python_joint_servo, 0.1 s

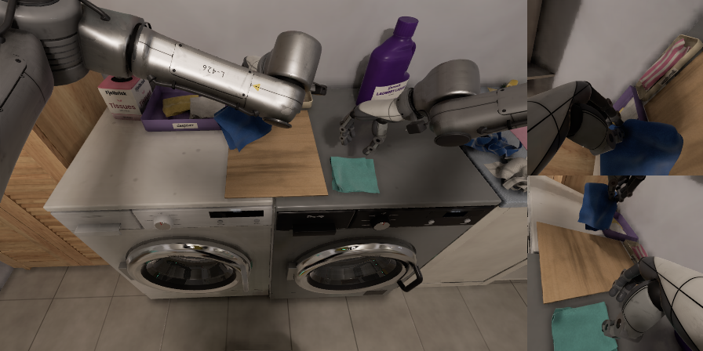R joints 103 75 -126 120 62 -13 39, 620 -238 113, 4 4 -100, 70 72 5, 39, tips 14 23 134, 25 79 135, 7 78 135, -11 79 132. L joints 98 31 -95 105 51 -101 99, 689 36 197, 17 42 -89, -96 -15 -25, 0, tips 18 -47 132, 25 -61 135, 6 -63 135, -11 -59 132. Torso joints 706. Base. Head 0 49. Camera 134 -2 552, 66 0 -76, 0 -100 0
right.servo_j([1.806, 1.304, -2.196, 2.097, 1.087, -0.223, 0.685])
right.gripper.move(0.039)
right.move_thumb(0.014, 0.023, 0.134)
right.move_index(0.025, 0.079, 0.135)
right.move_middle(0.007, 0.078, 0.135)
right.move_ring(-0.011, 0.079, 0.132)
left.servo_j([1.714, 0.545, -1.651, 1.833, 0.883, -1.763, 1.733])
left.gripper.move(0.000)
left.move_thumb(0.018, -0.047, 0.132)
left.move_index(0.025, -0.061, 0.135)
left.move_middle(0.006, -0.063, 0.135)
left.move_ring(-0.011, -0.059, 0.132)
torso.move(0.706)
base.move(0.000, 0.000, 0.000)
head.move(0.000, 0.851)

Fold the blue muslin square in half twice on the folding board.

right.move_thumb(0.014, 0.022, 0.134)
right.move_ring(-0.011, 0.080, 0.132)
left.servo_j([1.729, 0.519, -1.695, 1.822, 0.863, -1.789, 1.685])
left.move_thumb(0.019, -0.061, 0.126)
left.move_index(0.023, -0.051, 0.131)
left.move_middle(0.006, -0.057, 0.133)
